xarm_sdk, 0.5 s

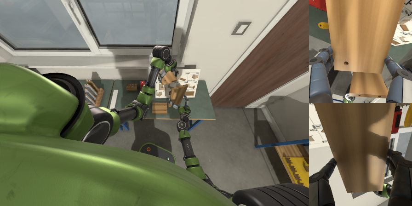R 550 25 253, 73 68 -1, -68 73 0, 113, tips 0 -64 146, 12 66 147, -12 66 147. L 618 141 361, 0 0 -100, 68 -74 0, 113, tips 0 64 146, 12 -66 147, -12 -66 147. Base. Camera 90 23 955, 43 19 -88, 40 -92 0
right.set_servo_cartesian([550.5, 24.7, 253.4, 173.6, 89.6, -143.7])
right.set_gripper_position(762)
right.move_thumb(0.0, -64.3, 145.8)
right.move_index(11.5, 65.8, 147.0)
right.move_middle(-11.5, 65.9, 146.6)
left.set_servo_cartesian([618.3, 140.8, 361.0, -179.7, -0.1, 42.5])
left.set_gripper_position(761)
left.move_thumb(0.0, 63.6, 145.8)
left.move_index(11.5, -66.5, 146.8)
left.move_middle(-11.5, -66.4, 146.6)
base.move(0.0, 0.0, 0.0)

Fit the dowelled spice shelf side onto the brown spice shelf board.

right.set_servo_cartesian([551.4, 24.7, 253.9, 171.9, 89.5, -145.5])
right.set_gripper_position(664)
right.move_thumb(0.0, -17.5, 144.3)
right.move_index(11.5, 26.3, 148.1)
right.move_middle(-11.5, 25.4, 147.6)
left.set_servo_cartesian([619.2, 140.9, 361.4, -179.7, -0.2, 42.5])
left.set_gripper_position(662)
left.move_thumb(0.0, 17.7, 144.6)
left.move_index(11.5, -25.7, 148.0)
left.move_middle(-11.5, -24.5, 148.6)
base.move(-54.5, -42.2, 0.0)
